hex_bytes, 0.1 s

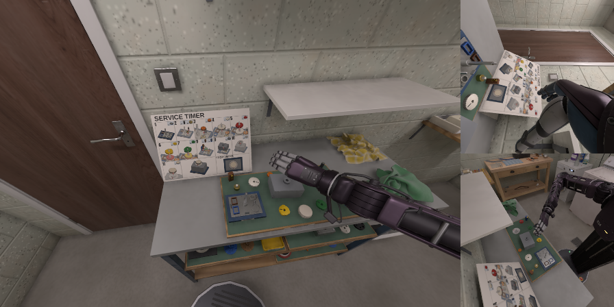R 177 372 315, -6 59 81, -92 -34 18, 81, tips 13 -10 103, 18 89 104, 3 90 105, -11 90 102, -24 88 86. Base. Camera 595, 0 70 72, 100 0 0

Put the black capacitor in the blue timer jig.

81B7E8819800800800000800800800800800800800800800800800800800800800800800800
